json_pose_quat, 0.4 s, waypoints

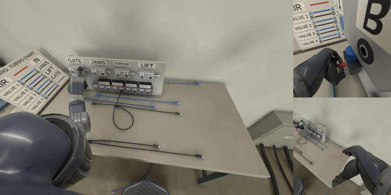R 375 -483 1271, 1 45 -89, 82 51 26, 96, tips 15 -12 123, 21 106 124, 4 106 125, -13 107 122, -28 104 102. L 467 767 898, 45 16 -88, 34 -94 1, 1, tips 14 -36 105, 19 -58 107, 6 -45 63, -10 -43 56, -22 -42 51. Base. Head 25 48. Camera 100 32 1513, 61 28 -74, 42 -91 0
{"right": {"position": [0.375, -0.483, 1.271], "rotation": [0.102, -0.450, -0.863, -0.205], "gripper": 0.096, "thumb": [0.015, -0.012, 0.123], "index": [0.021, 0.106, 0.124], "middle": [0.004, 0.106, 0.125], "ring": [-0.013, 0.107, 0.122], "little": [-0.028, 0.104, 0.102]}, "left": {"position": [0.467, 0.767, 0.898], "rotation": [0.040, -0.954, -0.169, -0.243], "gripper": 0.001, "thumb": [0.014, -0.036, 0.105], "index": [0.019, -0.058, 0.107], "middle": [0.006, -0.045, 0.063], "ring": [-0.010, -0.043, 0.056], "little": [-0.022, -0.042, 0.051]}, "base": [0.000, 0.000, 0.000], "head": [0.437, 0.837]}

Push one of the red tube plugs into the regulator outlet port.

{"right": {"position": [0.377, -0.482, 1.271]}, "left": {"position": [0.477, 0.770, 0.902], "rotation": [0.042, -0.954, -0.164, -0.246], "gripper": 0.000, "thumb": [0.020, -0.055, 0.093], "index": [0.022, -0.039, 0.094], "little": [-0.022, -0.041, 0.051]}}
